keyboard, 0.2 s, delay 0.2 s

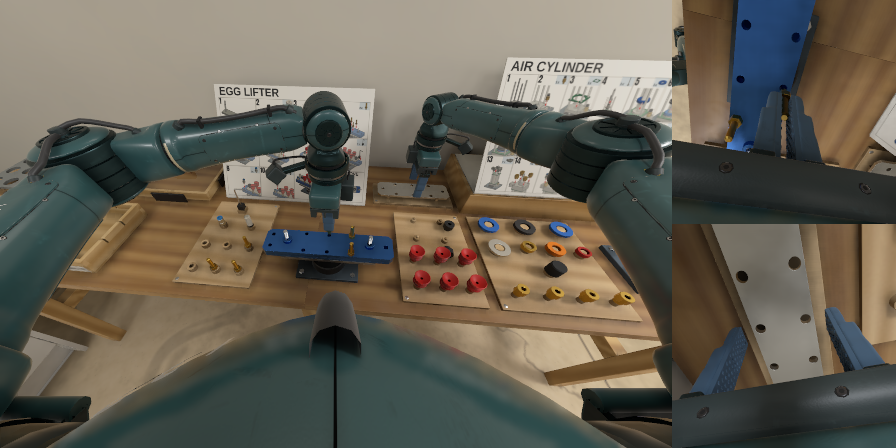R 232 414 518, 0 100 0, -10 0 -100, 72. L -14 346 308, 0 100 1, 9 -1 100, 7. Base. Head 0 49. Camera 456, 0 75 66, 100 0 0

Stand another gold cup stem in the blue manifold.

L> a1 f2 s1 x7
